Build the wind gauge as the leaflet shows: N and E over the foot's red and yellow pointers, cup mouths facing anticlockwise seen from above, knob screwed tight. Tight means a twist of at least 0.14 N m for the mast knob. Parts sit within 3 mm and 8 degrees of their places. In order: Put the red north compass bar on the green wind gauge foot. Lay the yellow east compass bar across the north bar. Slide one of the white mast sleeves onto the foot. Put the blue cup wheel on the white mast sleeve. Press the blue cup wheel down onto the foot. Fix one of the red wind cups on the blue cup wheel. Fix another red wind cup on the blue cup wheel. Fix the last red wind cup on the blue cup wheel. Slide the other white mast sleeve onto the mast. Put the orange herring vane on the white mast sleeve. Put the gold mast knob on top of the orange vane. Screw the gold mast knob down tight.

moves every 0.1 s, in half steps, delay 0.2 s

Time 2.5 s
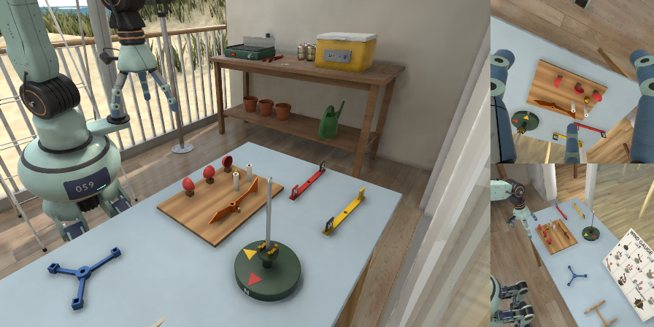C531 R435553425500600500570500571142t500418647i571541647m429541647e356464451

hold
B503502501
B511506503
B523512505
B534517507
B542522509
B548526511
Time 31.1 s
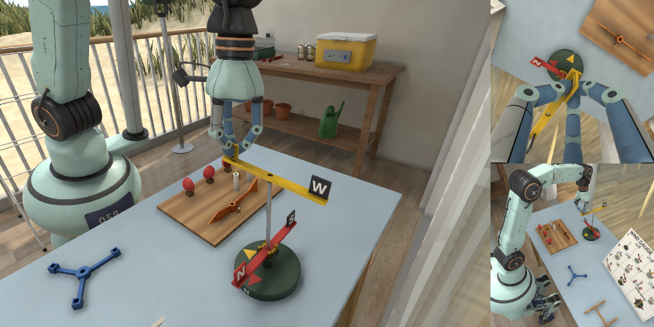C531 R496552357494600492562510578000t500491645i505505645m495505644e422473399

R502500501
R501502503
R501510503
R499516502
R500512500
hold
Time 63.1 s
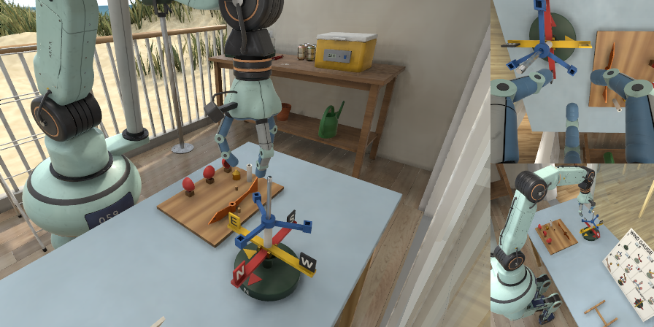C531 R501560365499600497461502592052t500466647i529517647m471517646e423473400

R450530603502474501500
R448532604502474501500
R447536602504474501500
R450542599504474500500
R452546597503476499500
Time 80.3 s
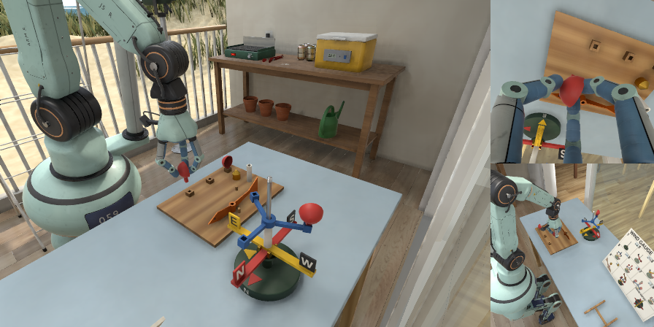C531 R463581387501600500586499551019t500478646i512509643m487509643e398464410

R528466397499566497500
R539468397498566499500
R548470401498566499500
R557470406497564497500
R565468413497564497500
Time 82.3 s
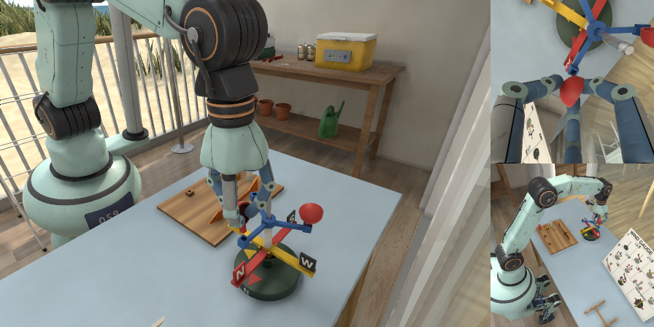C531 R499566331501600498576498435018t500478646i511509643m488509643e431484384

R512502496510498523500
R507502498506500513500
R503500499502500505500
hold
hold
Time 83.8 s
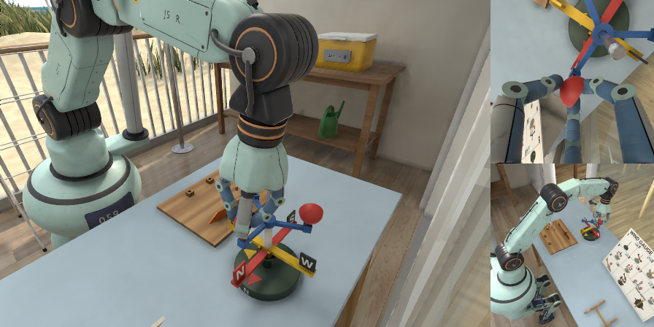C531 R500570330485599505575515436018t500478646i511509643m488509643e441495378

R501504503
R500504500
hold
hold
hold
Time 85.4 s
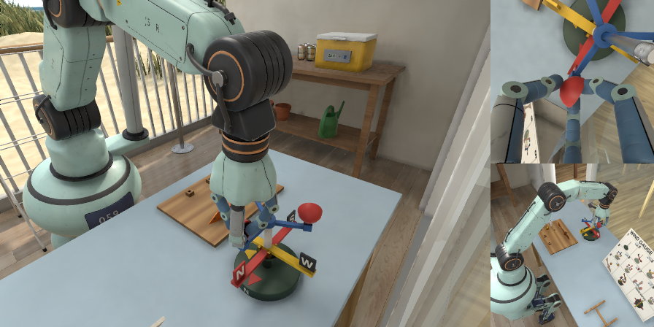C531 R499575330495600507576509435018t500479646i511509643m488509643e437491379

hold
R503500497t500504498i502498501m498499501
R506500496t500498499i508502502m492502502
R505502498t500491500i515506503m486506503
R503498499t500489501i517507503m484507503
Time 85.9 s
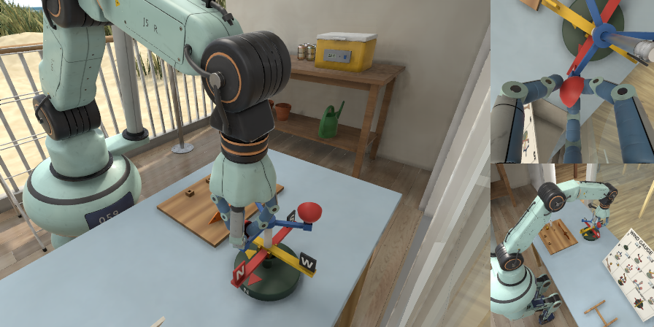C531 R500575330495600507576508436020t500477646i512509644m487510644e437491378

R503488499t500491501i513506502m488506502
R502476501i506503501m494503501
R499470502t500499500
R495468502
R479472516
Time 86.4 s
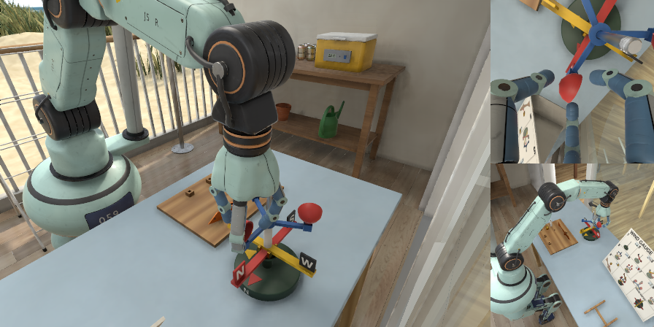C531 R500571330495600507576508436051t500466647i529516647m471517647e437491379

R461480530
R437486549
R421490562
R411494571498500499500
R405498575
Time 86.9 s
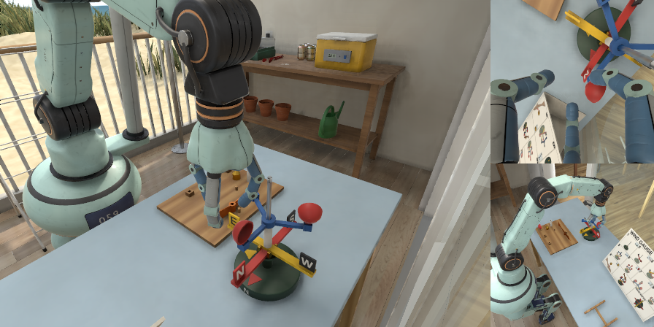C531 R487565340496600507576508436051t500466647i529516647m471517647e425479388

R406498580500498500500
R409496581500498500500
R419498589
R430502602497500501500
R451502612
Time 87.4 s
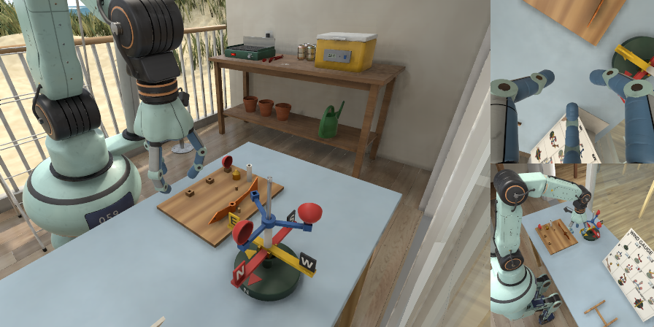C531 R463565362497600505577505436051t500466647i529516647m471517647e402465407

R475500617500498500500
R500500618500498500500
R522500617
R545500613501500498500
R560502608501498498500
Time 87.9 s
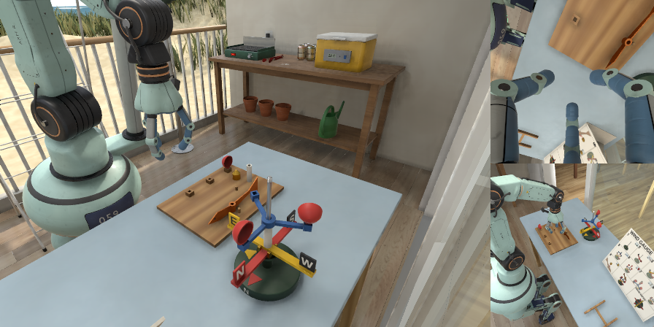C531 R458566394498600502577503437051t500466647i529516647m471517647e385463414

R569506601
R573512596501500498500
R575524597
R570540593501498498500
R561562581
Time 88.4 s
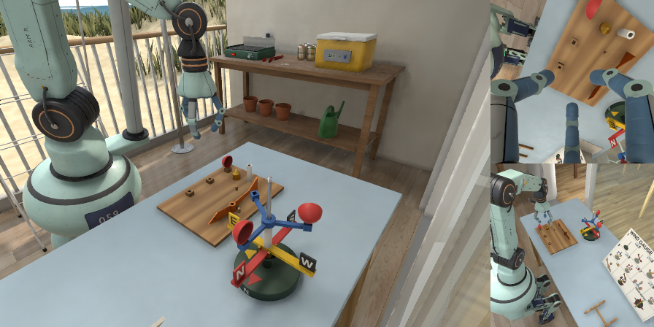C531 R475569421499600500578501437051t500466647i529516647m471517647e401465410

R549580563501500496500
R531582542
R517576523
R507562509
R503542503
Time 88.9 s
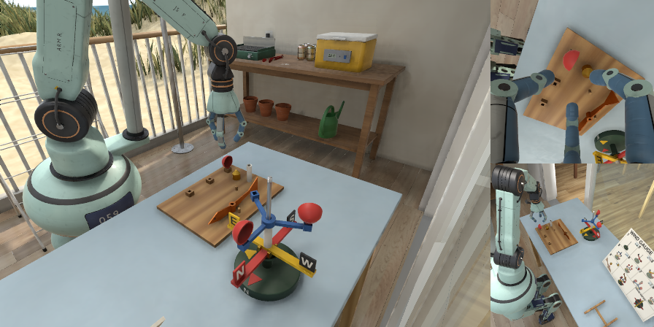C531 R486588436499600500578500438051t500466647i529516647m471517647e422471415

R502520501
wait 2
R500500500
R500502500
R501514503
R501526503
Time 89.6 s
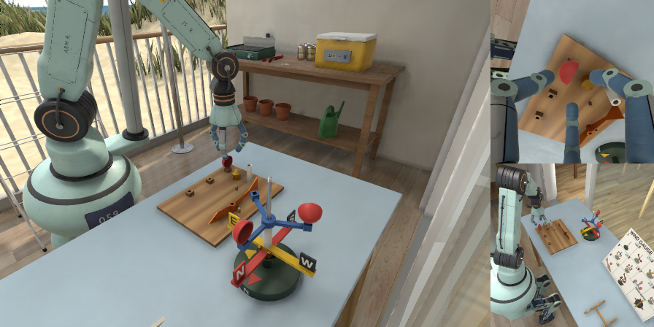C531 R486594436500600500578500438051t500466647i529516647m471517647e426472416

R501536503
R502538501
R500532500
R499522502
R499512502
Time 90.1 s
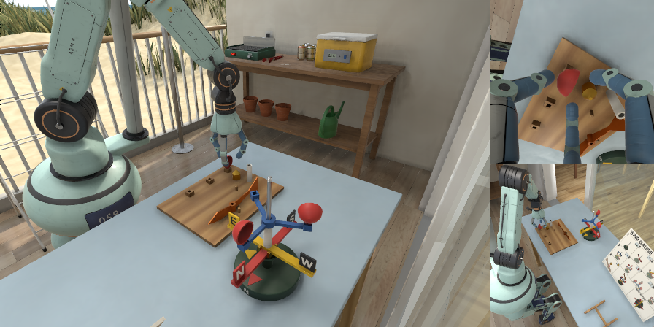C531 R487602437500600500578500438051t500466647i529516647m471517647e432475417

hold
hold
hold
R501500498t500513500i489494500m511494500
R501500496
Rt500512500i489494500m511494500
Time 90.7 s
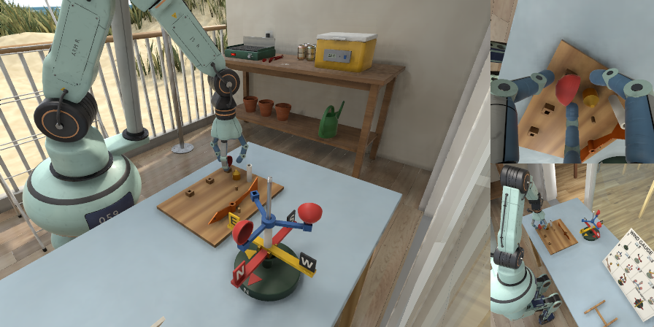C531 R486604437500600500578500438050t500467647i529516647m471517647e433476417

Rt500502498i499499498m501499498
Rt500505496i497498497m503498497
Rt500506496i497498497m503498497
Rt500510497i494497498m505497498
hold
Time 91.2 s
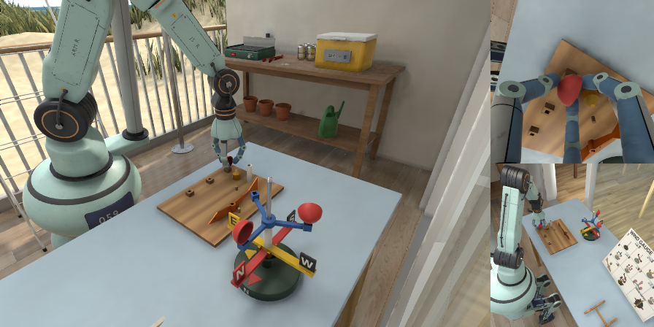C531 R486604437500600500578500438028t500474647i517510645m482510645e433476417

R503498499
R501490498t500508497
R500482500
R500476500
R501472498
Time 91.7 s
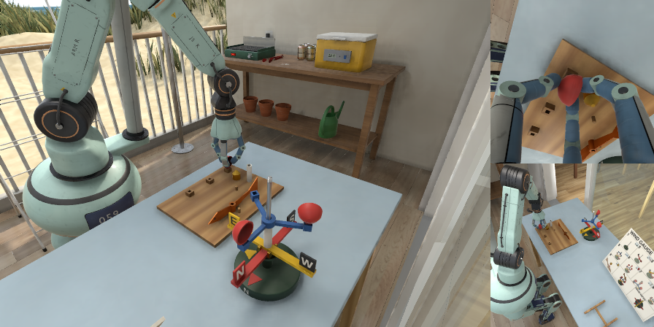C531 R486603437500600500578500438021t500476647i513509644m486509644e431475417

R501460492500504500500
R503446480499510502500t500507498m501497500
R507440458499528502500
R515440437499548502500
R521444427497564501500
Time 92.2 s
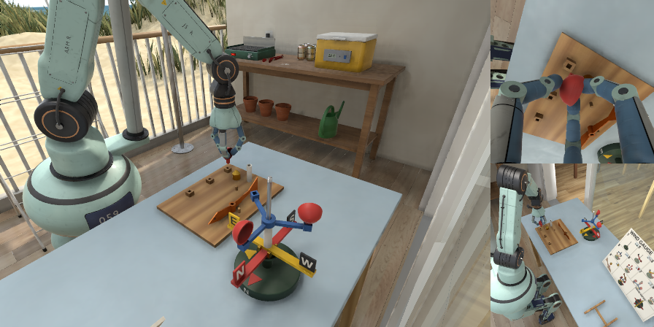C531 R487592433500600500574500433020t500478646i512510644m487510644e423471414

R523452423497574501500
R523460423497576501500
R523466421497576503500
R524468419497576503500
R524472419497576501500
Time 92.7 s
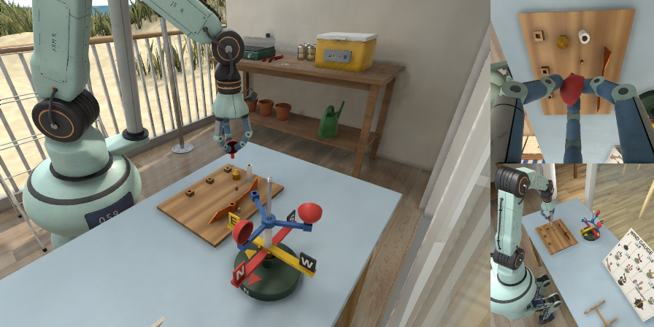C531 R492578413499600500518500402020t500478646i512510644m487510644e420470409

R523472421496576500500
R522470419495576502500
R522472419496576500500
R521474416496576500500
R521474416495574502500
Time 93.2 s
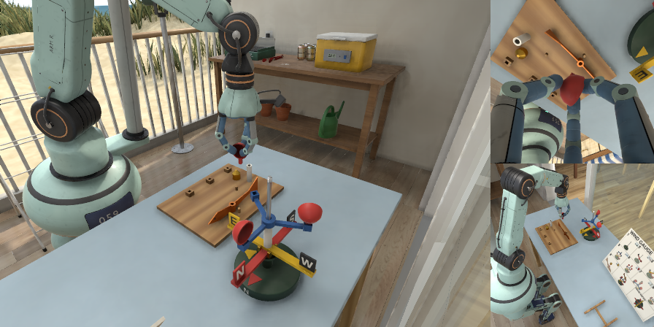C531 R499570390497600500448498415020t500478646i512510644m487510644e423472404

R523474417496570500500
R522478420496556500500
R518482430496538500500
R515490444496522500500
R512502457498510499500
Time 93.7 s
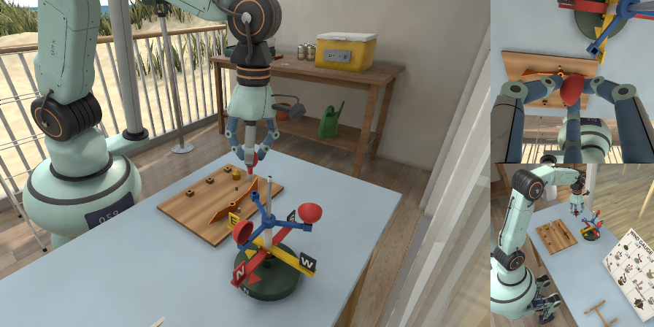C531 R504563368495600499408495462020t500478646i512510644m487510644e430478397

R506514479
R503518493
R500512500
hold
hold
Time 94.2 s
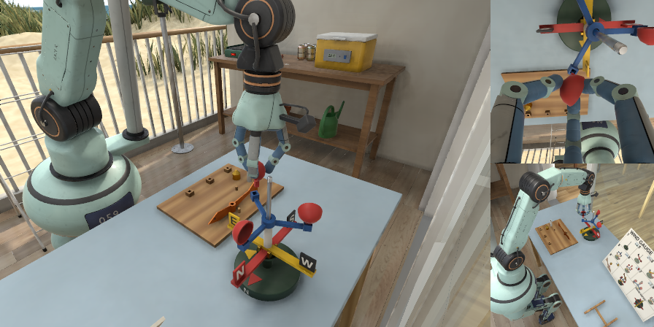C531 R507565360495600499405495469020t500478646i512510644m487510644e433480395

hold
R496510494513498499500
R493518489526498495500
R495516490
R497508497505500498500
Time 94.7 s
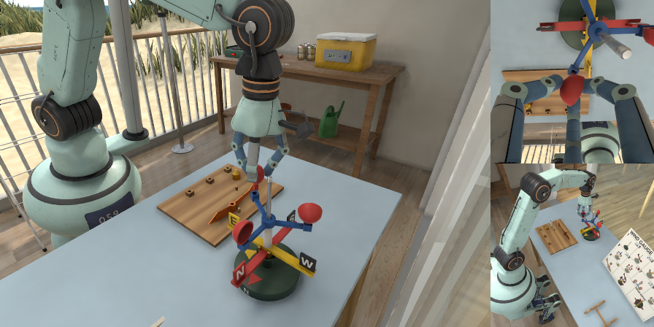C531 R506567360497600508405500467020t500478646i512510644m487510644e433481392

R499504504
R499504502
R501504498
R501504496
R503504499
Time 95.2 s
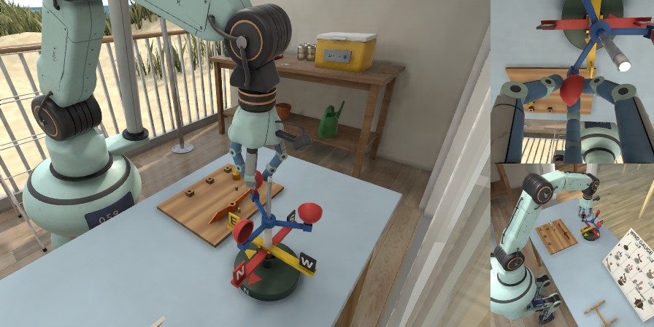C531 R505569359498599510405501467020t500478646i512510644m487510644e433482392

R501504503
hold
hold
hold
R497504501498500499500
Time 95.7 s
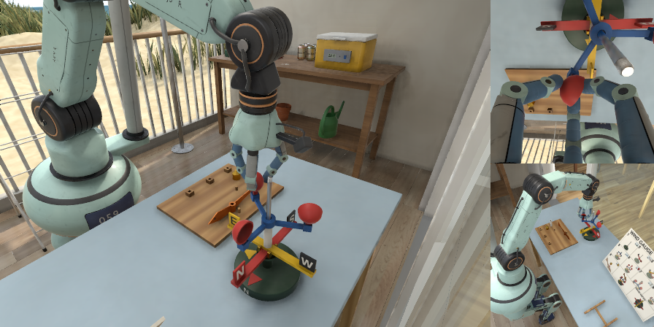C531 R506570359498599510405501467019t500478646i512510644m488510644e433482391

R497508503496498499500
R499508504494498498500
R499508502494500498500
R499508502494500500500
R499508504492500499500
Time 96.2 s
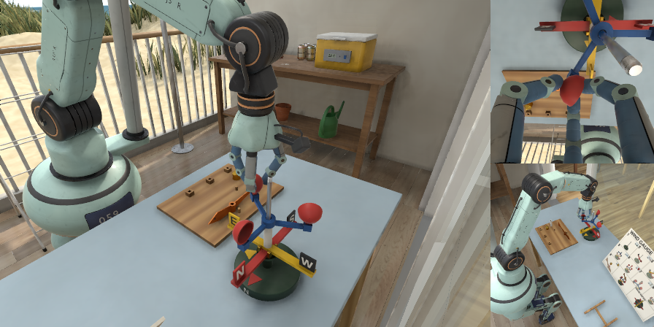C531 R505572360499600507406501467019t500478646i512510644m488510644e432481393

R499508504493500497500
R499506502494498498500
R499508502494498498500
R499508502494500498500
hold
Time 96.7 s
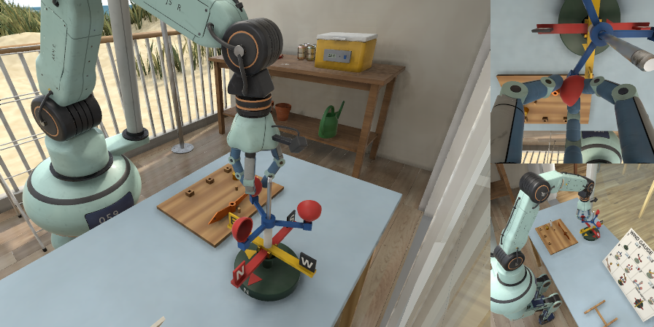C531 R505574360501600500406501466019t500478646i512510644m488510644e431479394

R499500502498500499500
R500500500
hold
hold
R499502502
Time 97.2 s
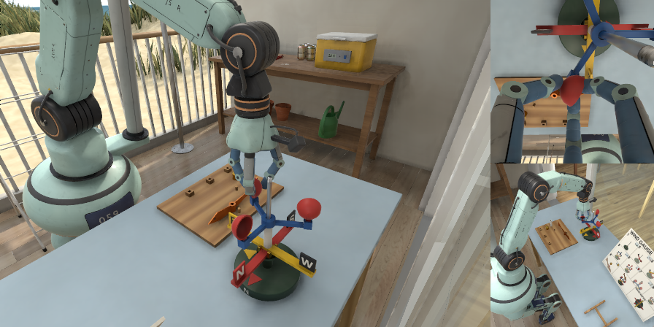C531 R505574360501600498406501466019t500478646i512510644m488510644e431479395

hold
R500502500
R501502496
hold
R500500500
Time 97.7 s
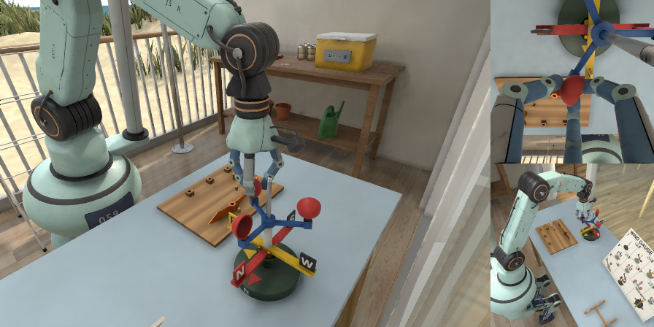C531 R505575360501600498406501466019t500478646i512510644m488510644e431479395

hold
hold
R496500499i500497500
R493500497t500502499i504499501m496500501
Rt500495500i511504502m489504502
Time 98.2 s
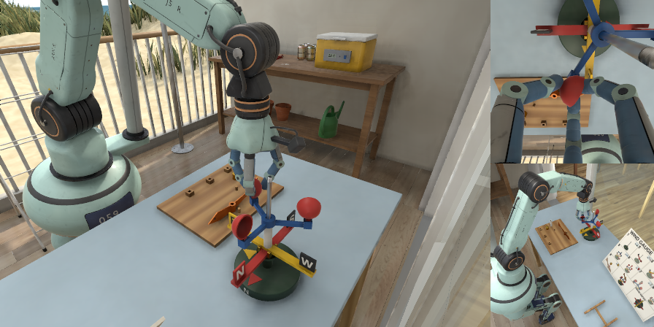C531 R505575360501600498406501466019t500478646i512509644m488510644e431479395

R498498499t500490500i516507503m485506502
R500490500t500490500i515507502m486506502
R502478501i508504501m492504501
R502470501t500498500
R499468504m499500500
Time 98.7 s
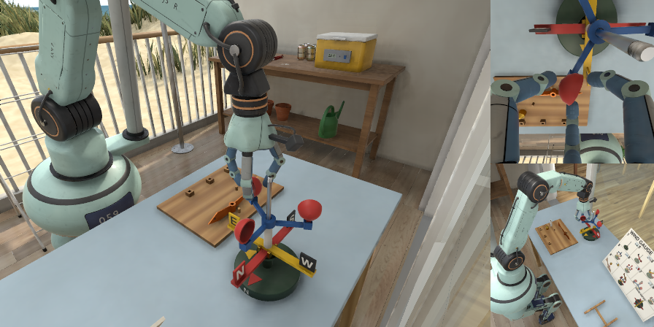C531 R504572360501600498406501466049t500467646i528516646m472516646e430478395

R489476517500498500500
R478488536500494500500
R468502561499484502500
R463512580501472503500
R458520593501460503500
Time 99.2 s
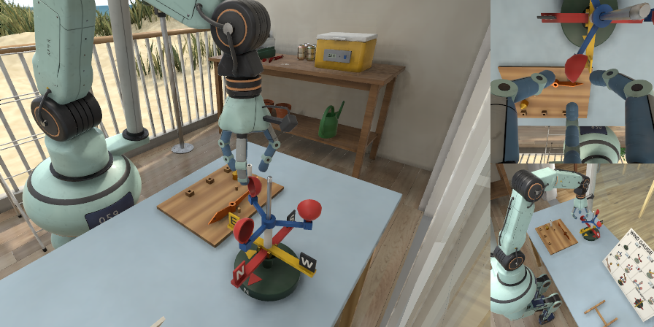C531 R500567368501600498408500460050t500467646i528517646m471516647e424474399

R460524600502452501500
R476524604502448501500
R495524605501448503500
R515526606501448503500
R529526603504448501500
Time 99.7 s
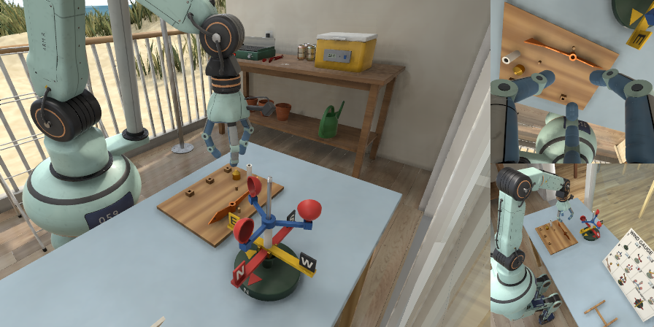C531 R492574396500600498435499424050t500467646i528517646m471516647e416469407

R537532595504452501500
R541538584502456501500
R535548567503468499500
R524552545503482499500
R511546521503492499500
